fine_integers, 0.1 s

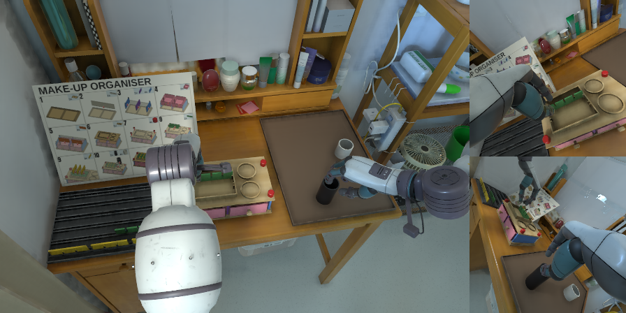R 532 -8 890, 38 8 -92, 80 48 37, 12, tips 21 35 153, 23 81 155, 9 55 93. L 703 323 900, 5 -12 -99, -97 23 -7, 13, tips 22 -42 154, 30 -74 155, 6 -75 155. Base. Camera 223 443 1605, 55 -26 -79, -39 -92 4
53163,-777,89047,14169,24393,3848,1213,2146,3509,15341,2339,8072,15530,874,5451,9268,70343,32321,89955,19172,-24367,1862,1277,2160,-4151,15358,3043,-7429,15476,618,-7507,15473,0,0,0

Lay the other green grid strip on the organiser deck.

53122,-716,88975,14171,24400,3827,1241,2163,3578,15259,2338,8063,15531,872,5445,9272,69393,37675,89148,19235,-24445,1392,1336,2169,-4110,15359,3040,-7466,15478,620,-7561,15461,-1,9,1
